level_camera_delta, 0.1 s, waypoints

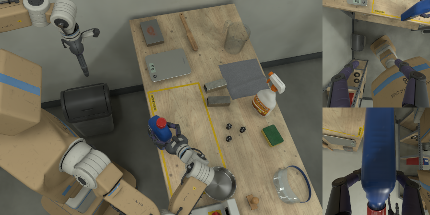R 17 1150 451, -55 40 74, -81 -1 -59, 50, tips 0 -31 145, 0 36 146. L -268 906 611, 0 100 0, 40 0 -92, 88, tips 0 53 147, 0 -51 149. Camera 1374, 2 90 43, 100 -2 0

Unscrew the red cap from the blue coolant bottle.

R464499542501501500486t500537484i500448476 L493516512500518499512t500506499i500492497
